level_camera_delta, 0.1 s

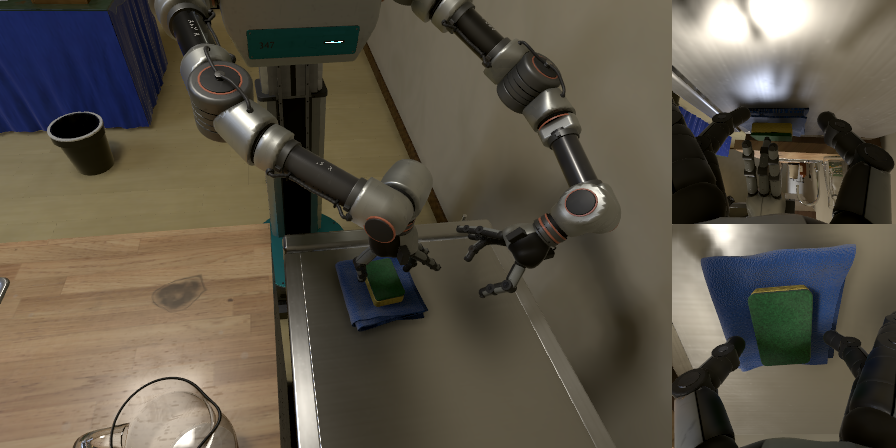R 138 652 450, 2 100 0, 96 -2 27, 81, tips 0 -50 145, 23 98 133, 0 48 147, -23 103 129. L 336 655 454, -59 81 -7, 11 0 -99, 69, tips 0 44 145, 23 -103 129, 0 -42 146, -23 -103 129. Base. Camera 1578, 4 75 66, 100 -6 0

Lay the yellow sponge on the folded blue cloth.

R488456504500500499503t500498500i500504496m500501500r500500501 L500500500500500500501t500500500i500500500m500500500r500500500 B500500500
